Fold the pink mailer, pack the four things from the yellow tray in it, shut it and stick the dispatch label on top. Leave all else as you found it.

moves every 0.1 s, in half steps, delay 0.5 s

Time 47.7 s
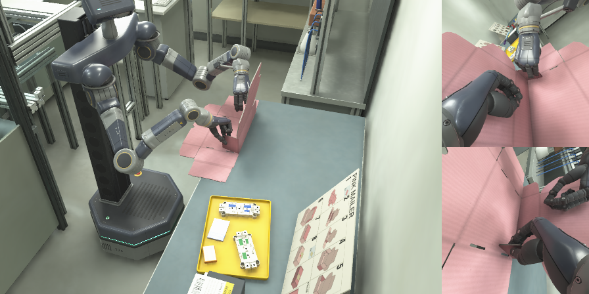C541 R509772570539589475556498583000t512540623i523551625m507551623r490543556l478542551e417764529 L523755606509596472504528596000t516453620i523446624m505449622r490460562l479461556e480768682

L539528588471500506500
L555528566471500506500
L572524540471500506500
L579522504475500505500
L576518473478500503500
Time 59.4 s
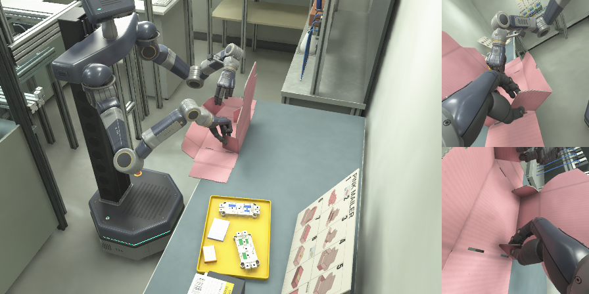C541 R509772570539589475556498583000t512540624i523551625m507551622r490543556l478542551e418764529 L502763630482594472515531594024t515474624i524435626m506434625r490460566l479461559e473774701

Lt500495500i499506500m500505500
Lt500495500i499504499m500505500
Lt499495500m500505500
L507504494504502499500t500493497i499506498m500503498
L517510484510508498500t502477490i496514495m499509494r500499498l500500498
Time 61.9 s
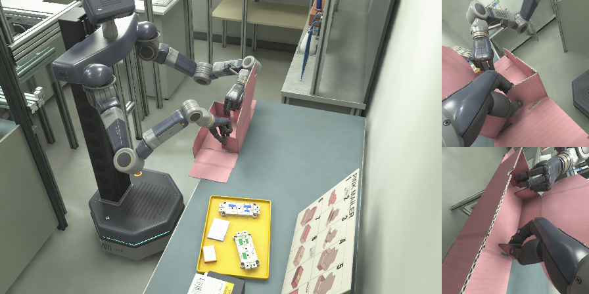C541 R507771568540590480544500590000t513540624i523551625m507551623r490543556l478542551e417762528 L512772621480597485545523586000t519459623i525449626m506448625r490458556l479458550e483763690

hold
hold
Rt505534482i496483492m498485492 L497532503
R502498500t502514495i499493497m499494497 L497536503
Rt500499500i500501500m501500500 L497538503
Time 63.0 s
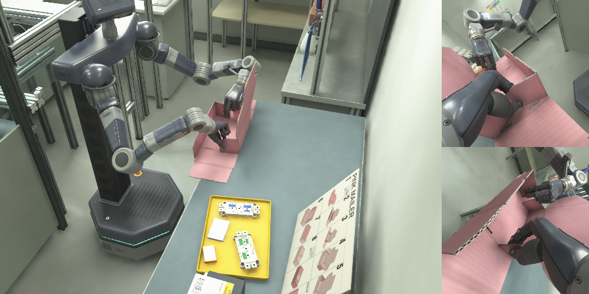C541 R506771564543590491521500598001t513538624i524554626m508554624r490543556l478542551e417761527 L512773621481597484545524586000t519459623i525449626m506448625r490458556l479457550e483763691

R467452489523514503500t501485500r500497504l501499506
R461476488528516504500r500499505
R461492490529516504500l501499504
R463500490530518506500r500501503
R461500492530518506500r500500502
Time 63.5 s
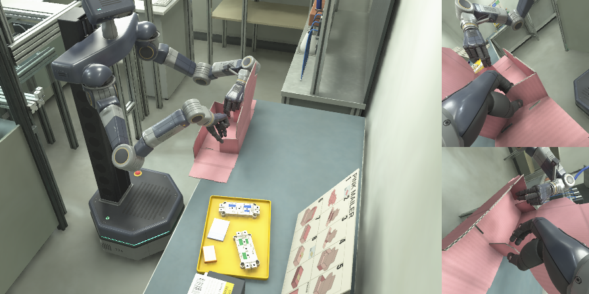C541 R503758563543590493524496597038t514521624i524573625m507574625r490541560l478540554e418754524 L512773621481597483545524586000t518459623i525449626m506448625r490458556l479457550e483763691

R461500492531518503500r500500501
R460500494531518503500e450542515
R459500499529518504500
R460500503529518504500
R459500507530518506500
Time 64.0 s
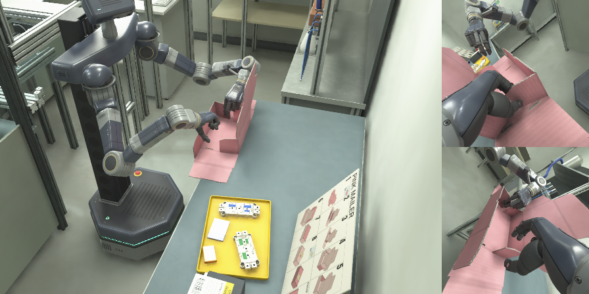C541 R493754560540591510538474588052t515513624i524580625m506580625r490540565l479539559e410762524 L512773621481597483545523586000t518459623i525449626m506448625r490458556l479457550e483763691

R460506513528516506500
R475536518523512503500
R497560515515508503500
R529542500507500503500 L499538504
R558512485502492502500
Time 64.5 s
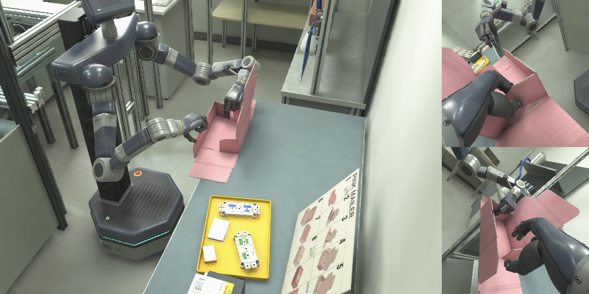C541 R481754560541586529554451569052t515513624i524580625m506580625r490540566l479539559e396774530 L512773621481597483545523586000t518459623i525449626m506448625r490458556l479457550e483763691

R572498493500486500500e550458456
R574496511498482500500
R566496531500482500500
R557498545500482500500
R541498559500480498500
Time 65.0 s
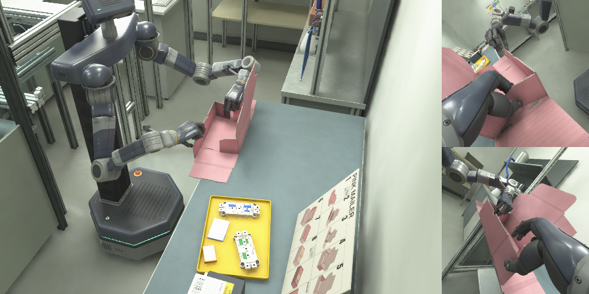C541 R480762562541582540559443557052t515513624i524580625m506580625r490540566l479539559e390785542 L512773621481597483545523586000t518459623i525449626m506448625r490458556l479457550e483763691

R523498569500482498500t498502500
R503500571500482500500e522498506
R489502570500482500500e511502506
R473502563500484500500t500503501
R468502550500488500500
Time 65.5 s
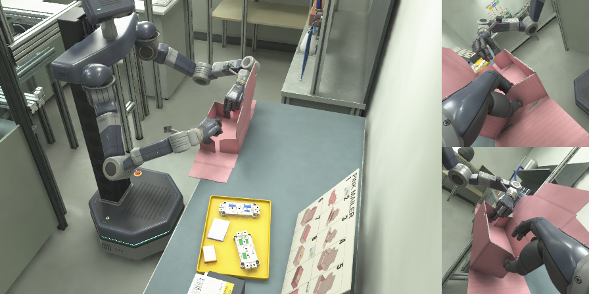C541 R497761569533582546549443566053t516512624i524580625m506580625r490540566l479539559e405775534 L512773621482597483545523586000t518459623i525449626m506447625r490458556l479457550e483763691

R498484500500502500500t502503500
R530462451502514500500t502502500
R521458426505518497500
R487468423507520494500t501500500
R451492427512520489500t501499500e432534507
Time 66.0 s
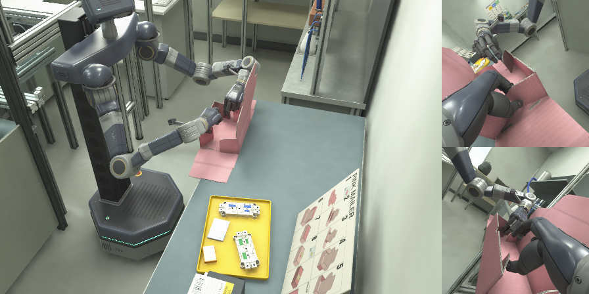C541 R493761588525582551536443574052t513513625i524580625m506580625r490540566l479539559e411776536 L512773621482597483545523586000t518459623i525449626m506448625r490458556l479457550e483763691

R428516434515518486500t500498500
R420534442517516484500
R422546449519516484500
R430568470519520484500
R440588488517522486500
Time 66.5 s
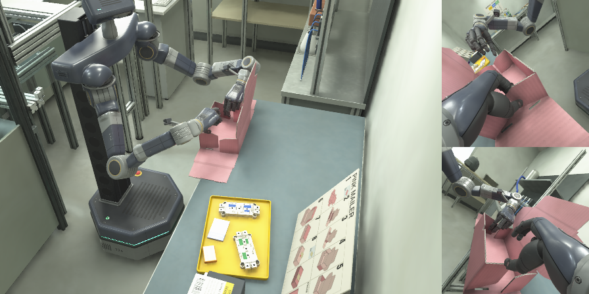C541 R494753572535579550544438566050t515515625i524580625m506580625r490540566l479539559e409774533 L512773621482597483545523586000t518459623i525449626m506448625r490458556l479457550e483763691

R447596499517520486500
R454598504515518486500
R473604508510514492500
R490608510505508497500
R503608512
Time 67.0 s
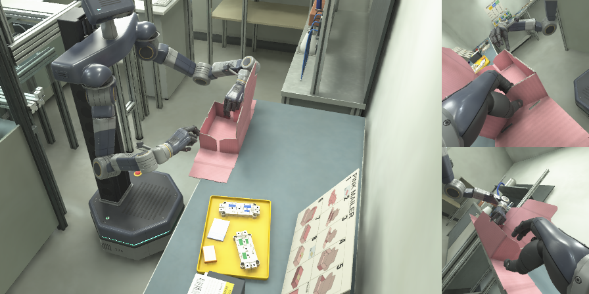C541 R473765559557562554543421545052t515513625i524580625m506580625r490540566l479539559e387792553 L512773621481597483545523586000t518459623i525449626m506447625r490458556l479457550e483763691

R508600510
R508562507500498502500
R505522503
hold
hold
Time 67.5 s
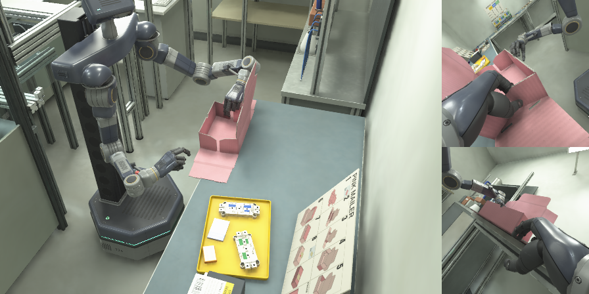C541 R465792560570550551540413530052t515513625i524580625m506580625r490540566l479539559e385799587 L512773621481597483545523586000t518459623i525449626m506448625r490458556l479457550e483763691

hold
hold
R502500502
hold
R504500501
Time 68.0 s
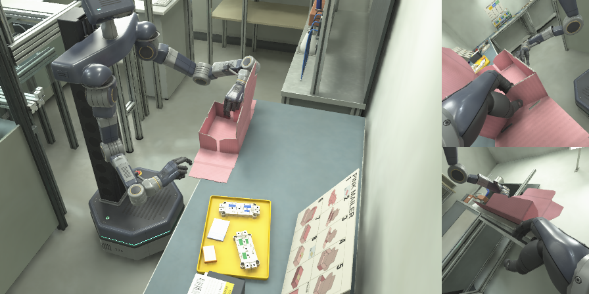C541 R466803561570550552540413530052t515513625i524580625m506580625r490540566l479539559e385799588 L512773621481597483545523586000t518459623i525449626m506448625r490458556l479457550e483763691

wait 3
R536502498t500496500i500505500m500504500
R572500495
R578492493m500504500
R568482492i500501500e499494439
R537462484498502500500
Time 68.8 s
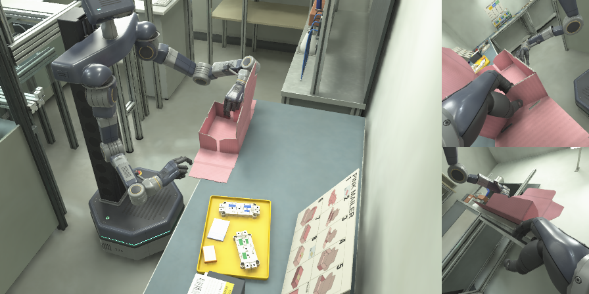C541 R466803561569550552540413530052t515513625i524580625m506580625r490540566l479539559e385799588 L512773621481597483545523586000t518459623i525449626m506448625r490458556l479457550e483763691

R509442474
R498430474498498502500
R500428480497494503500
R503426485498490502500
R506426489500484502500m500503500e510478430
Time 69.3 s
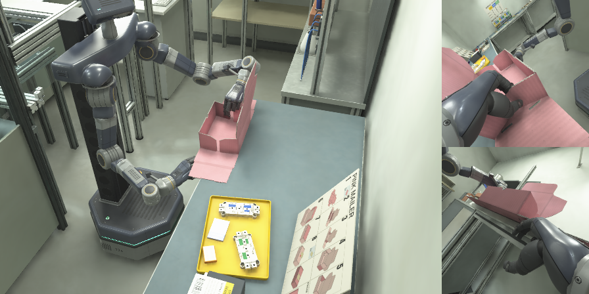C541 R481801560569550552540414530060t515510625i524585625m506584625r490540566l479539559e384798575 L512773621481597483545523586000t518459623i525449626m506448625r490458556l479457550e483763691

R509426492500480500500m500504500e516470421
R511428494500478500500
R513428501500474500500m500501500
R517432513500470500500i500502500
R527450531498470502500m500499500
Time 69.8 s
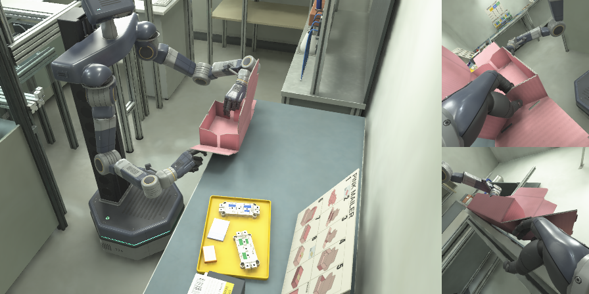C541 R482781553565553555540415534059t515509625i524585625m506583625r490540566l479539559e386794559 L512773621481597482545525586000t517459623i525449626m506447626r490457555l478457550e483763691

R536468545497472503500i500503500
R539482557493472504500m500499500
R541492559489474504500i500504500e553462472
R538500553483476508500
R532506546477478509500i500505500
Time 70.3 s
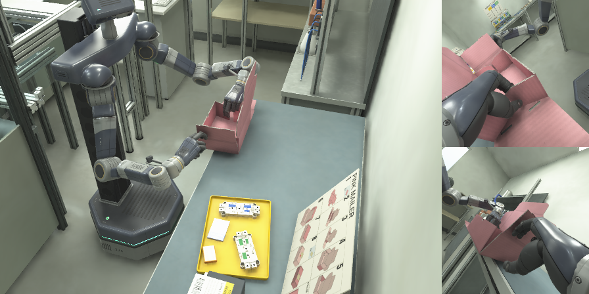C541 R484763553551553568532415542060t515509625i524583625m506586625r490540566l479539559e393786543 L512773620481597484546523586000t517459623i525449626m506447626r490458555l479457550e483763690

R528508535473482508500
R523508522469486509500i501500500
R519510514467486509500i500498500
R519510510471488508500
R511508506481494506500
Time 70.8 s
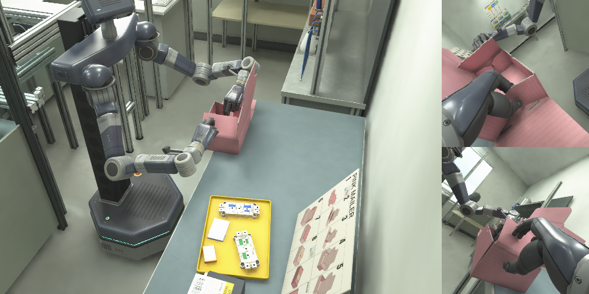C541 R492758566529561574522420556060t515509625i523584625m506585625r490540566l479539559e408775534 L512773620481597484546523586000t517459623i525449626m506447626r490458555l479457550e483763690

R505504503
Rm499499501
hold
R505504503498500500500t500503499i500495500m500496500
R511508506484500503500t500511500i500487500m500488500
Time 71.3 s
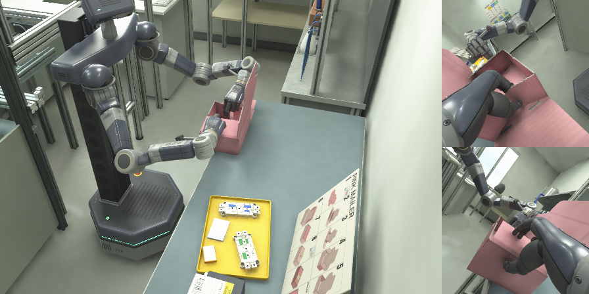C541 R497760571514580558517440578061t515509625i524585625m507585625r490540566l479539559e420762529 L512773620481597484546523586000t517459623i525449626m506447626r490458555l479457551e483763690

R518514506469500507500t500511500e518462488
R520516506463498508500t500502500i500488500m500488500e520454488
R520518506463500508500t499506499i500498500m500497499e525456493
R520518506463500508500m500500499r500500499l500500499
R517518502463500508500t499506499r500500498l500500498
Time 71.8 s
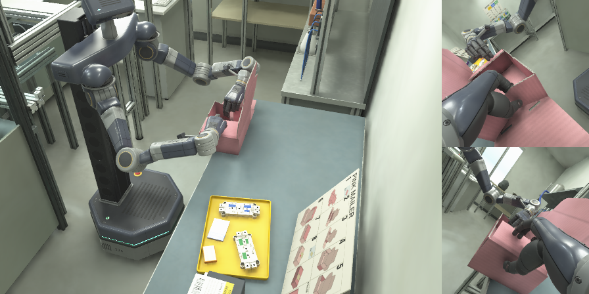C541 R498760571512582556517443580060t515510625i524584625m506585626r490540566l479539559e421761529 L512773620481597484546523586000t517459623i525449626m506447626r490458555l478457551e483763690

R515518501462500506500
R513518501462500506500t499502500i499497500
R511516502463500508500t499504500i499493499m499496499r500501499
R508514500463502508500
R508514498462502506500t500505500m500495500l501501499e522460506
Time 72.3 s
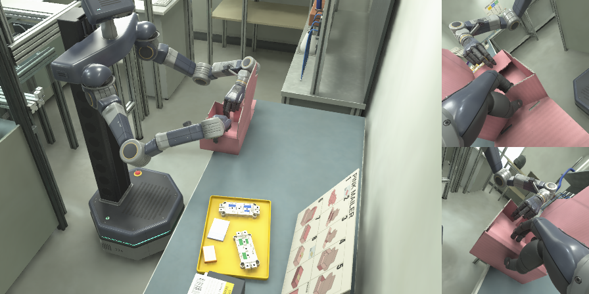C541 R502765571505597524520475595043t516518624i524575626m507576625r490540565l479539559e429748527 L512773620481597484546523586000t517459623i525449626m506447626r490458555l478457551e483763690

R506512499462500506500
R504510499463500508500t500504499i500496500m500497500
R502510498465500508500i500496500m500497500
R502508500478500505500t500503500i500496500
Rt500502500i499496500m500498500
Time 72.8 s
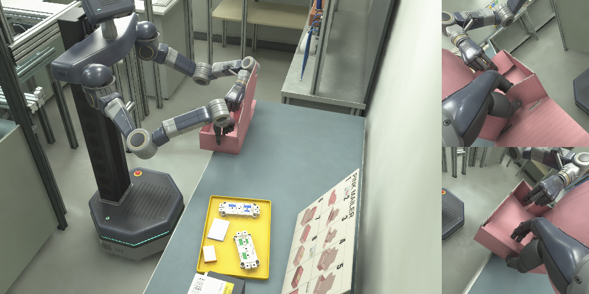C541 R503768569498600493521507598036t515522624i524572625m506574624r490541563l478539558e434741528 L512773620481597484546523586000t517459623i525449626m506447626r490458555l478457551e483763690

Rt500502500m500498500
R502500502t500503500i500496500m500497500 L502502502500500500500
hold
Rt500504499i500496499m500497499 L500504500
Rt500507498i499495499m500497499
